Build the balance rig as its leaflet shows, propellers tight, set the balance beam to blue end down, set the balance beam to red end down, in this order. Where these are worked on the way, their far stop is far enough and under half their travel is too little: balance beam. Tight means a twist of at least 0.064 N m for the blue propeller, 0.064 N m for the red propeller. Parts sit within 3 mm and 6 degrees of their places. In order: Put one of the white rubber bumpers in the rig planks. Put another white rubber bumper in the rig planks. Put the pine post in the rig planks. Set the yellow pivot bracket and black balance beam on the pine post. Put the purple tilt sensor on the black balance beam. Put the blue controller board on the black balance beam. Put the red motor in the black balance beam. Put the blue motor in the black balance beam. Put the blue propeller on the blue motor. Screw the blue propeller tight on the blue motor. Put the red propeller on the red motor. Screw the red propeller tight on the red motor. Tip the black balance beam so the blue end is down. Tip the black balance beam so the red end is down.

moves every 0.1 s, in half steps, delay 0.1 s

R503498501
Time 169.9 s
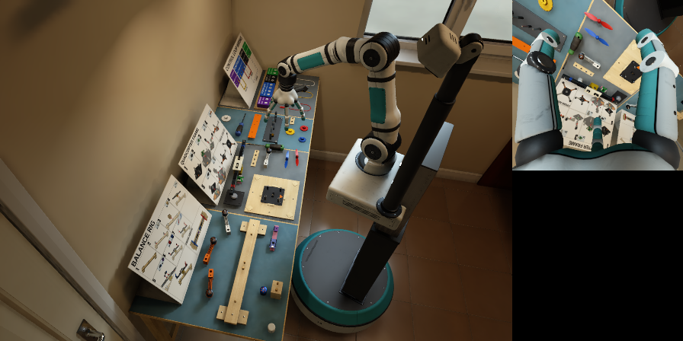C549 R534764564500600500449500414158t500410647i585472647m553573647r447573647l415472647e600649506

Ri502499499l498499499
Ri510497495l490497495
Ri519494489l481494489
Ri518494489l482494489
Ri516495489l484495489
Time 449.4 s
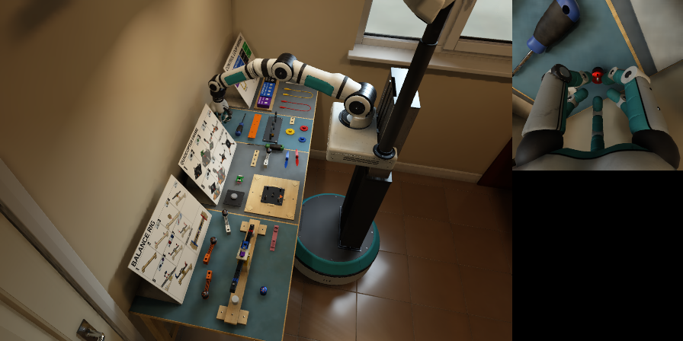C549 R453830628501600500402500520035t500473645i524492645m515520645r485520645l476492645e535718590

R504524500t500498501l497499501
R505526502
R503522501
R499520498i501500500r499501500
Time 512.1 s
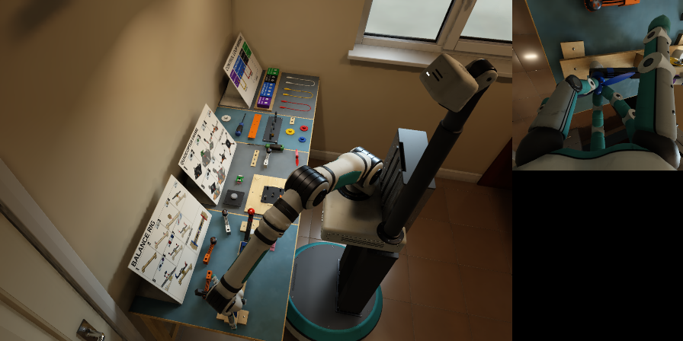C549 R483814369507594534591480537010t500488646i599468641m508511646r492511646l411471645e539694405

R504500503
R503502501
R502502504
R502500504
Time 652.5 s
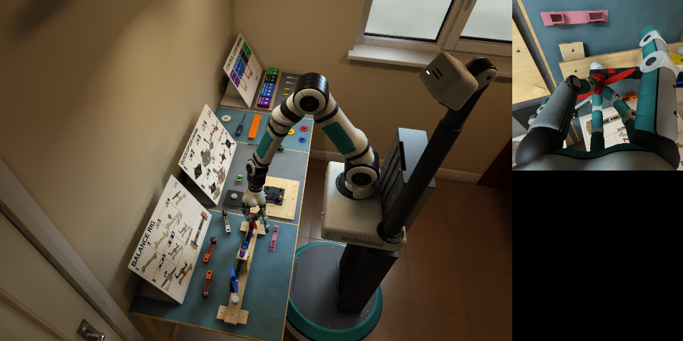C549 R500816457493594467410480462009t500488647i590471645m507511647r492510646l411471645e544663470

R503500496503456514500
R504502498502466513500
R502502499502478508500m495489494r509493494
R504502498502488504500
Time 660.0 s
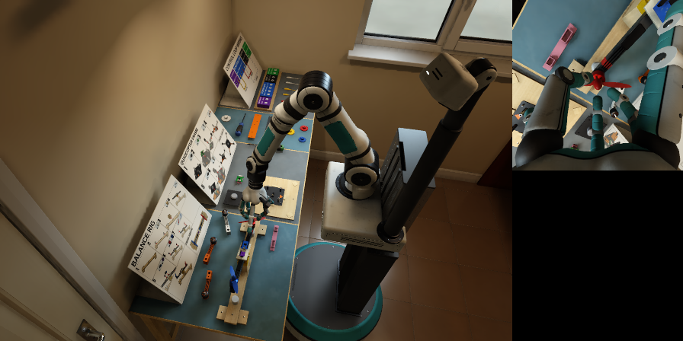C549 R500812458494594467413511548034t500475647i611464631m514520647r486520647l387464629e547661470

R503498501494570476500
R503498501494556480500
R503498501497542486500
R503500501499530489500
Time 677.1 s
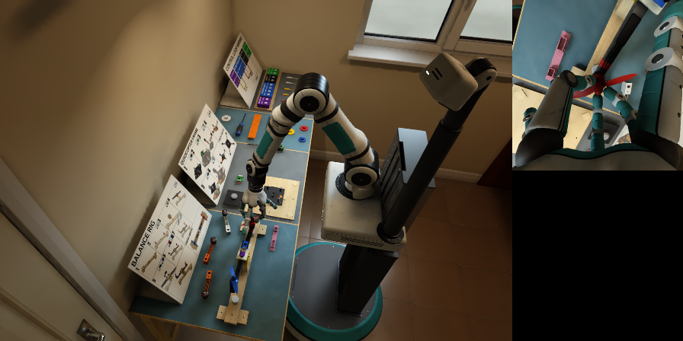C549 R500815457494594467419515557020t500482646i610465632m510514646r489516646l387463629e544663470

Rt500504500m497496500r502496500
Rt500504500m498497500r502496500
Rt500505500m500499499r503496500
Rt500501500m500500499r503496500
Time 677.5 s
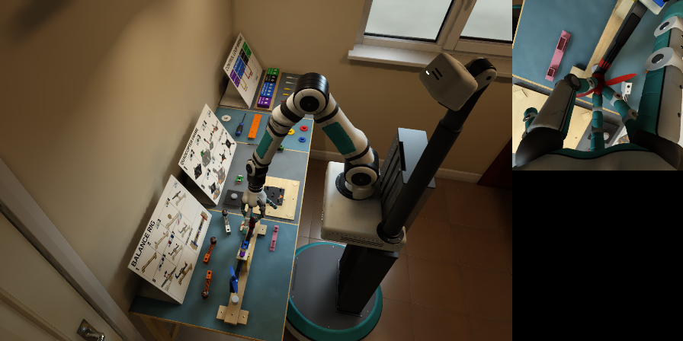C549 R500815457494594467419515557013t500486647i610465632m509512648r491512647l387463629e544663470

Rt500504498m496494497r503497498l501501501
Rt500507495i499500501m493490495r504494495l506502505
Rt500509494i496501504m493490494r505494494
Rt500508495i494502505m494491495l506502505
Ri494502505m495492495l506502505
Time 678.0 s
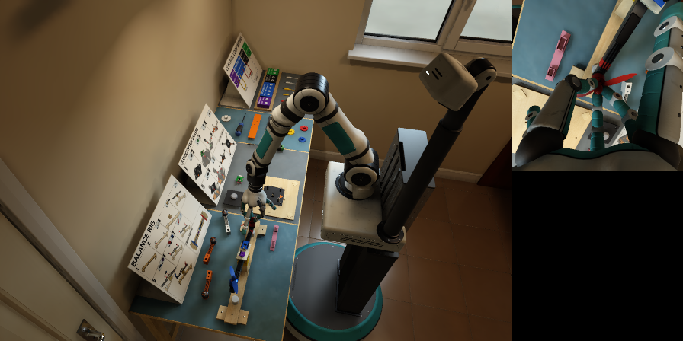C549 R500815457494594467419515557010t500488646i607465634m508511647r492511646l392465633e544663470

Ri494502504r504495496l506502505
Rl506502504
Ri497501502l506502504
Ri495502503l506502504
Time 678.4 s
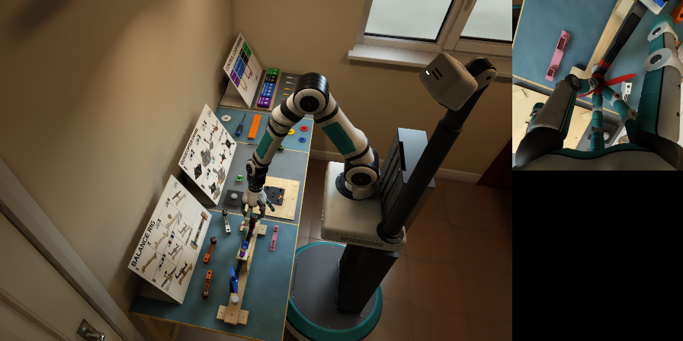C549 R500815457494594467419515557011t500488646i600468639m508511647r492511646l399467638e544663470

Ri494502504l507502504
Rl507502504
R503500501i496501502l507502504
R503500501498508496500
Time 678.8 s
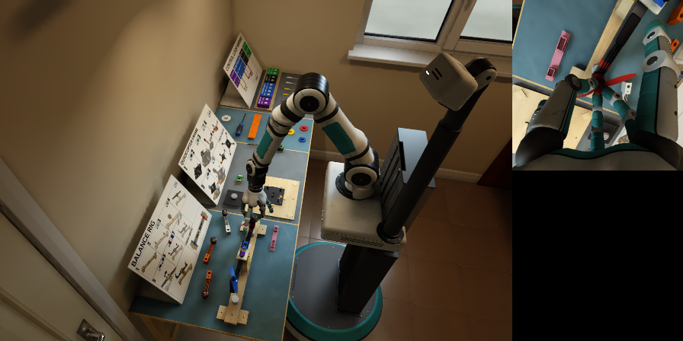C549 R500815457494594467419515557011t500488646i595469643m508511647r492511646l406469643e544663469

R503500501497526490500t500508495m495491494r505494496l504502502
R503498501496548484500i498501501
R503498501495568478500t500509495i498501501m494491494
R503500501494580471500t500510494m493490494r505493495
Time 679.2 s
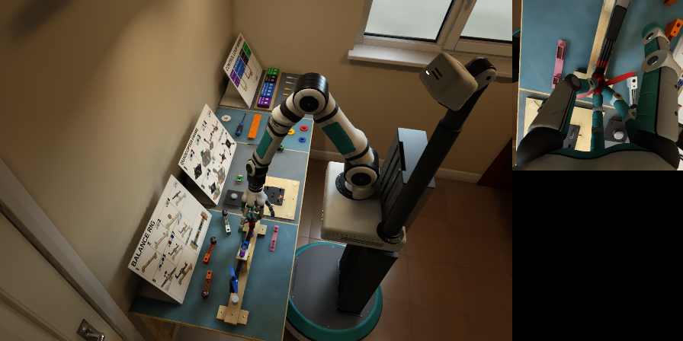C549 R500816457494594467439523576010t500488646i592470644m508511647r492511646l411471645e544663470

R503500501494584470500t500511493i498500501m492490493r506492495
R503498501494584471500
R504498503494584471500
R504500503494582471500r505492495
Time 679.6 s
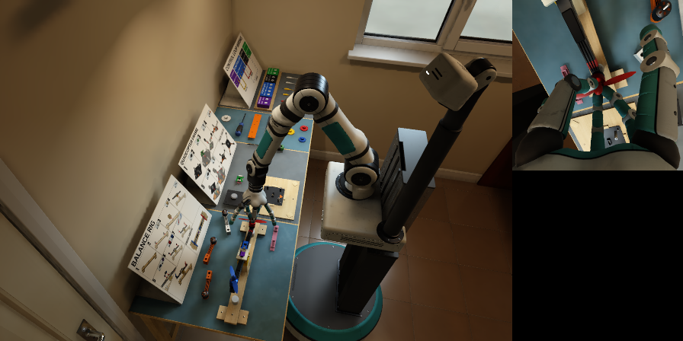C549 R500816457493594467503533594010t500488646i590470645m508511647r493511646l411472645e544663470

R503500501494582470500
R503500501494584470500
R503500501494584471500
R503500501494584471500
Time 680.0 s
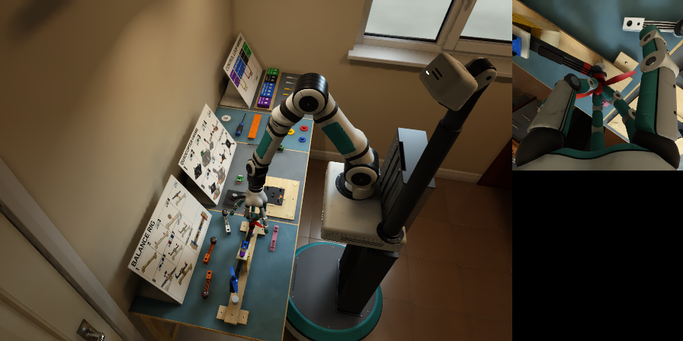C549 R500816457494594466565529570010t500487646i590470645m508510646r492510645l411472645e544663470

R503500501494584470500
R503500501494584470500
R503498501494584471500
R503498501494582471500
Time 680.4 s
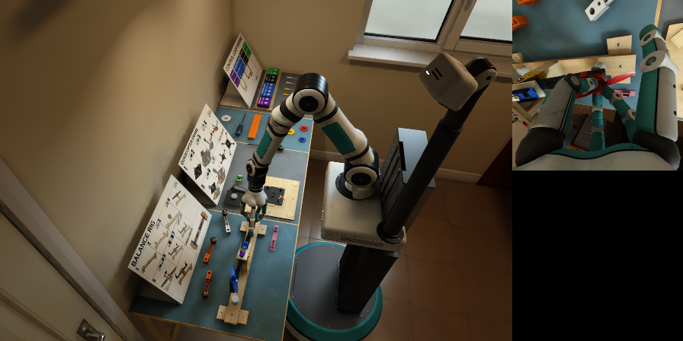C549 R500816457493594466598512514010t500487646i590470645m508510646r492510645l411472645e544663470

R503500501494582471500
R503500501495578473500
R503498501494566476500
R503500501495552482500
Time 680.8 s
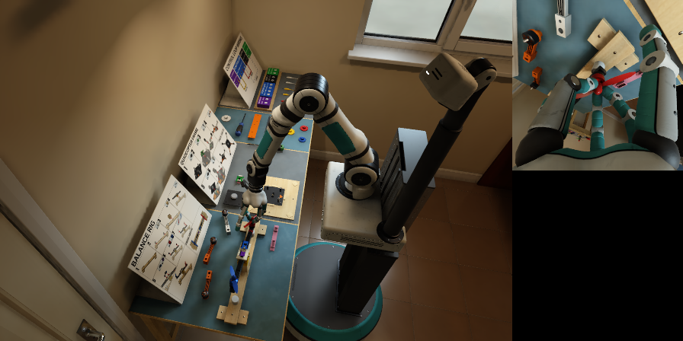C549 R500816456493594467589491455010t500487646i590470645m508510646r492510645l411472645e544663470

R503500501498538487500
R503498501498524492500
Rt500513493m493491494
hold
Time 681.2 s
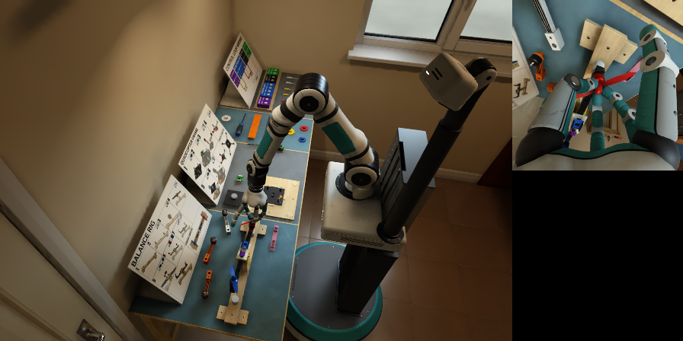C549 R500816456493594467574483435010t500487646i590470645m507510646r492510645l411472645e544663470

hold
R504498503t500506497m497495498r503497498
R505496502t500500499m500499500r500499500
Rt500499500m501500500r500500499
Rm500501499r500501499
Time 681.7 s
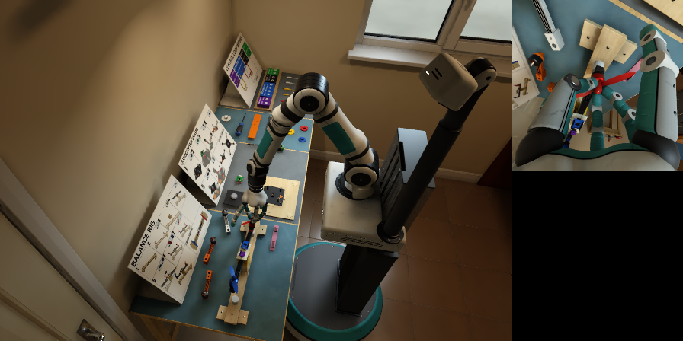C549 R500816457493594467574483435012t500486646i590470645m508510647r491510646l411472645e544663470

Rt500500499m501501499r500501499
R501498502t500500499m501502500r499501500
R500494504t500496499i501500499m503505500r497504500l498499499
R501490506t500491500i512496493m505508501r495508501l488496493
R503490505t500491500i516495490m505507500l484495491
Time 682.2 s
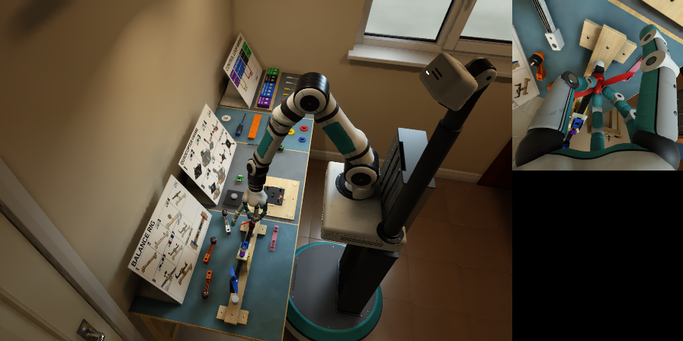C549 R500815457493594467574483435018t500483646i590470645m510514646r490513645l410471645e544663470

R503490505t500495500i517495488l484495490
R503490505t500499501i511497491l487495490
R503490505500498500500t500500501i508498493l491497493
R504492503501480506500i505498496l494498495
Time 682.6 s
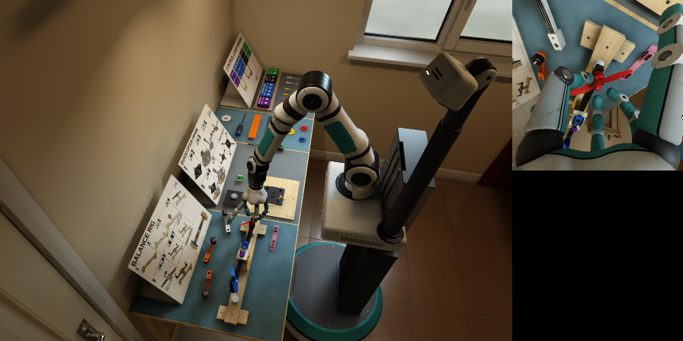C549 R500813458493594467574483435032t500476646i608465633m514519646r486519646l392465633e546662470

R501496502503460514500l497499497
R501498502505436522500i502499499
R503498501506418530500
R503498501507410532500l498499498
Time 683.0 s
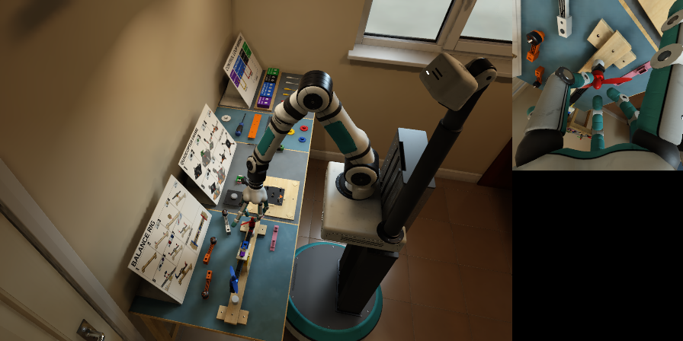C549 R500812458493594467594495468032t500476647i613463629m514519646r486519646l390464632e547661470

R503498501507408532500l498499498
R501498502505408531500
R501498502505408531500l496499496
R503498501506410533500l496499496
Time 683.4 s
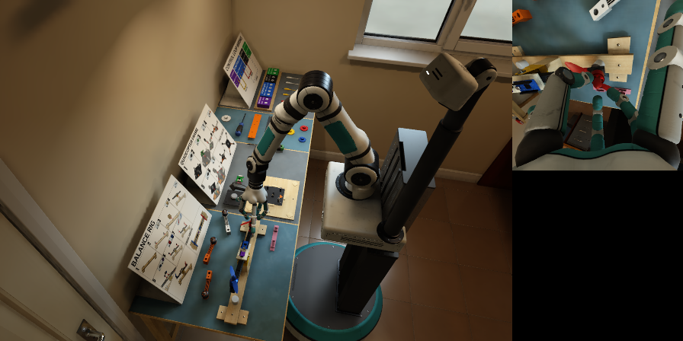C549 R500812458494594467591519536032t500476647i611464631m514519646r486519646l391464633e547661470

R503498501506410533500
R503498501506408533500
R501498502506408533500
R501500502507408532500
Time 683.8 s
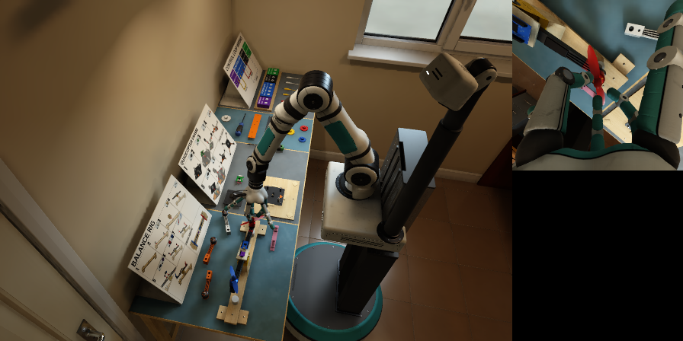C549 R500812458494594467539533586032t500476647i611464631m514519646r486519646l390464632e547661470

R501500502507408532500
R503498501505410531500
R503498501505410531500
R503498501506408533500
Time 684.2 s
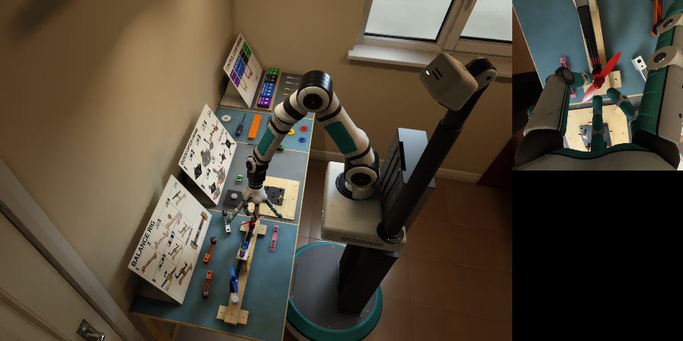C549 R500812458494594467467530590032t500476647i611464631m514519646r486519646l390464632e547661470

R503498501506408533500
R503498501507408532500
R503500501507408532500
R503500501506408533500
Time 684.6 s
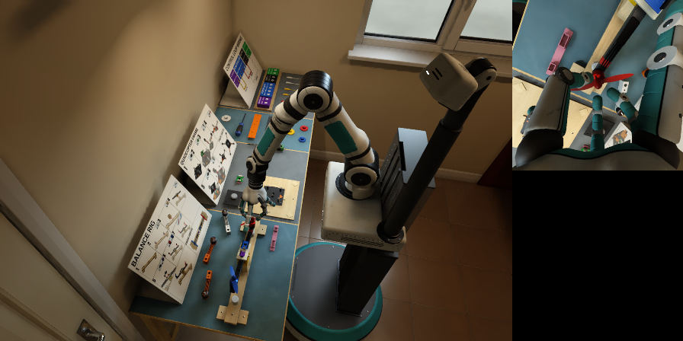C549 R500812458494594467411510545032t500476647i611464631m514519646r486519646l390464632e547661470

R503500501506410533500
R503498501507410532500
R503498501507408532500
R503498501506408530500
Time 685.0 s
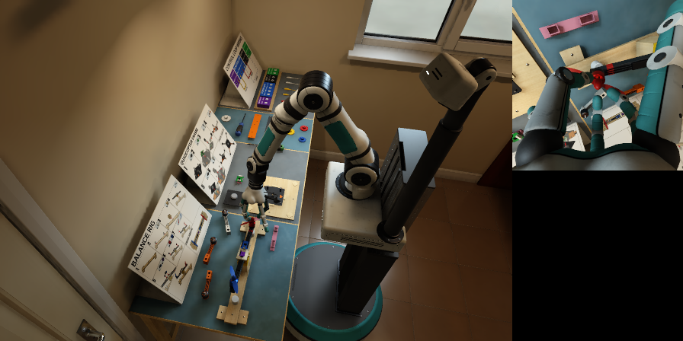C549 R500812458493594468404485477032t500476647i611464631m514519646r486519646l390464632e547661470

R501498502505408531500
R501500502506408533500
R504500503506410533500
R503498501507410532500
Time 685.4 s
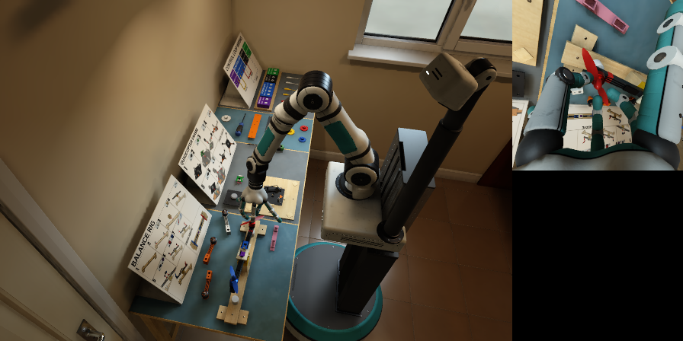C549 R500813458493594467448469421032t500476647i611464631m514519646r486519646l390464632e547661470

R501496502507410532500
R503498501506422529500
R503498501505436522500
R503498501504452516500
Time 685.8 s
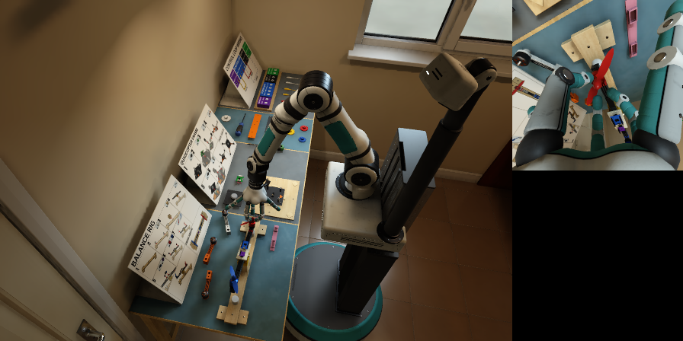C549 R500813458493594467512468406032t500476647i611464631m514519646r486519646l390464632e547661470

R501498502502466513500
R502502499501482506500
R501506497
R501508497
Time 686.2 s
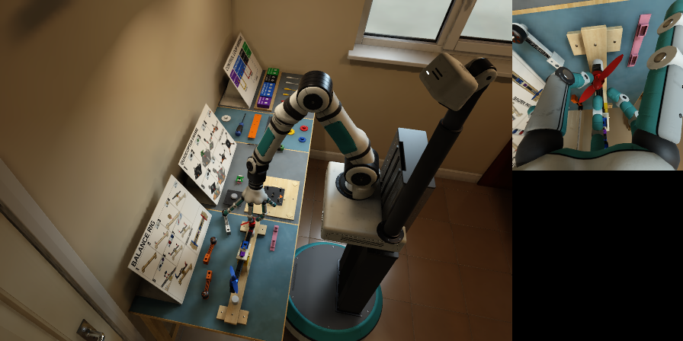C549 R500813458493594467534471411032t500476647i611464631m514519646r486519646l390464632e547661470

R503510496
R504508498
R502504499
R500502500
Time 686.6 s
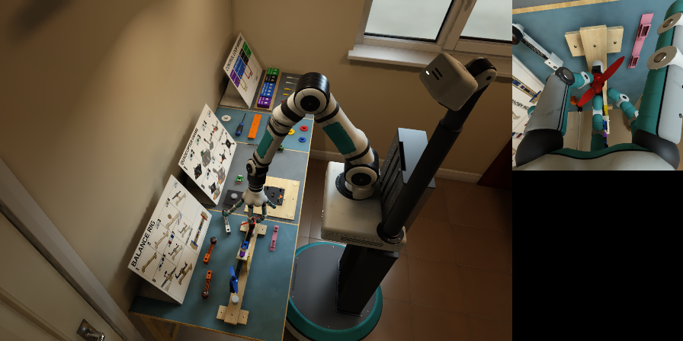C549 R500815457494594467534471410032t500476647i611464631m514519646r486519646l390464632e545663469

hold
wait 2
Rt500504500m499498501r502498501l497499497
Rt500506500m498497501r503497501
Rm497496500r503496500
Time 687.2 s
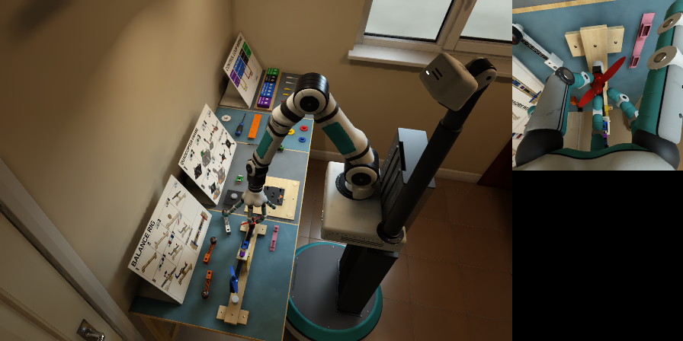C549 R500815457493594467534471410032t500476647i611464631m514519646r486519646l390464632e544663469

Rt500506500m496495500r504495500
Rt500506500m496495500r503494500
Rt500506500m497495500r503495500
Rt500506500m496495500r504493499
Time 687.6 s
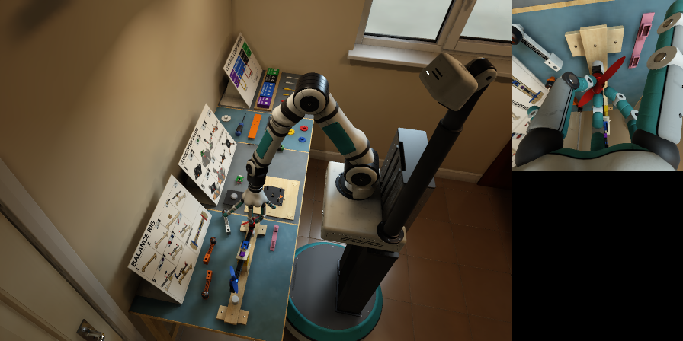C549 R500815457493594467534471410019t500484647i611464631m510515647r490515648l390464632e544663469

Rt500501499m496495499r504493498
Rm496495500r504493499
R503500501t500502499m499498499r502496499
Rt500509496i501500499m497495496r503494496l498499498
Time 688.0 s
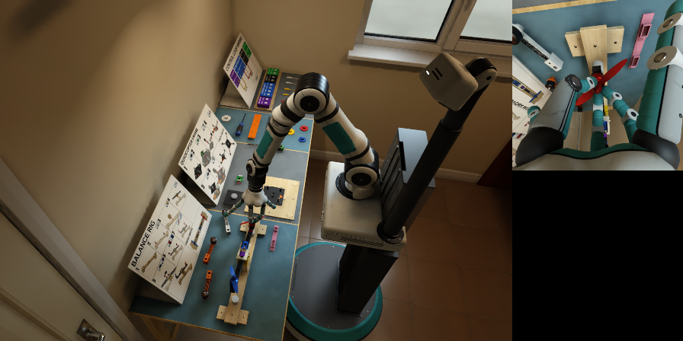C549 R500815457493594467534471410012t500485647i611464631m507510648r493511648l390464632e544663469

Rt500515493i498501502m494492493r505491493l501500501
Rt500517490i495502505m492489492r507488491l504501503
Rt500514493i493502506m494491494r506490493l506502505
Rt500511494i493502506m495492495r505491495l507502505
Ri494502505l506502505
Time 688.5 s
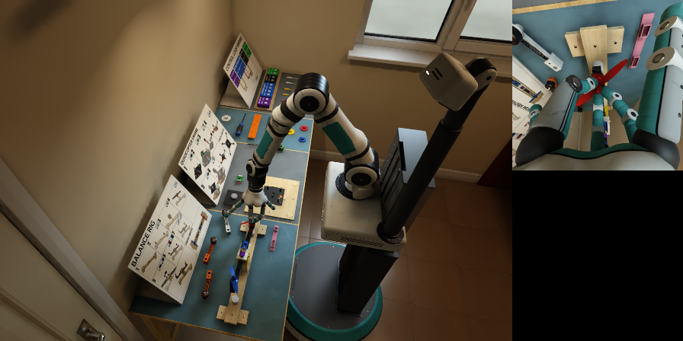C549 R500816457493594467534471410009t500487647i607465635m507510647r493511647l394465635e544663470

R501502502l506502504
R500502500499510498500i497501502l506502504
R502500499498526492500t500512494m495491495r505490494l503501502
R502500499495548482500t500513493m494490494r505489494l503501502
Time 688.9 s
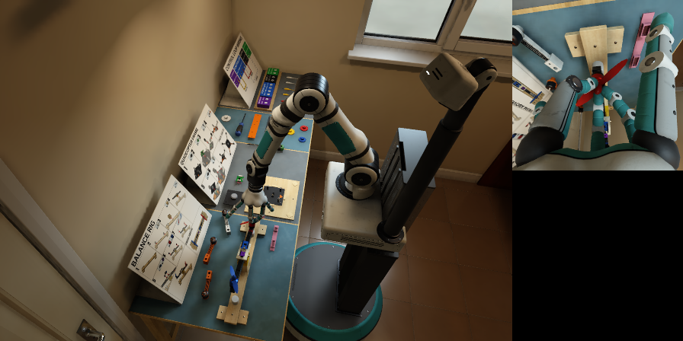C549 R500816457493594467531471410010t500487647i600467640m507510647r494511647l401468641e544663470

R502502499494572474500t500514492m493489493r506488493l503501502
R503502501494584471500t500515491l502501501
R503502501495586469500
R502502499494586470500l501500500
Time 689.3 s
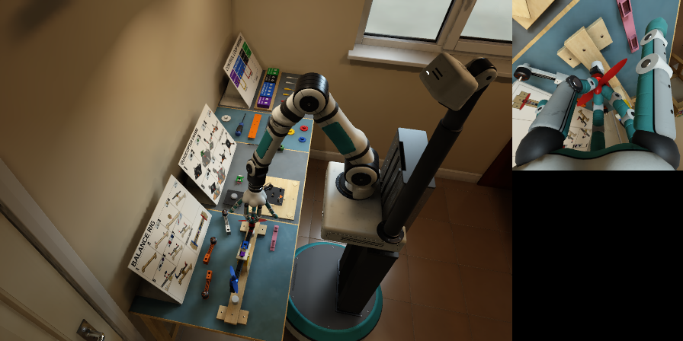C549 R500816457493594467480466408009t500488647i597468642m507510647r494511647l405469643e544663470

R502502499494588470500l502501501
R503502501494588470500
R503502501494586470500l503501501
R500500500495588469500
